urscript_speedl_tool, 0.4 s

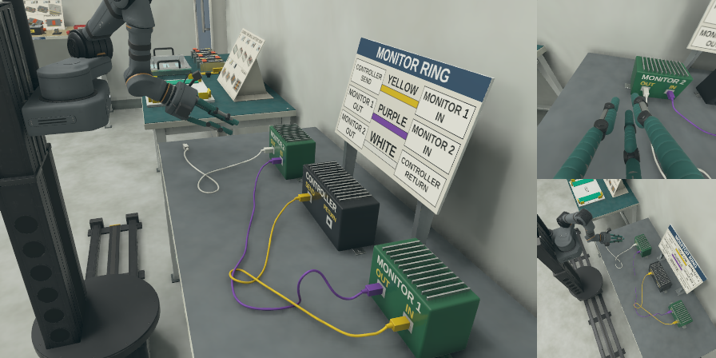R -116 445 1252, 83 52 21, 54 -67 -50, 28. Base. Camera 560, 0 45 89, 100 0 0

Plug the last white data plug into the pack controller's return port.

speedl(in_tool([-0.005, -0.079, -0.076, 0.93, 0.21, 0.08]), a=5)
rq_move(199)
set_base([0.000, 0.000, 0.000])
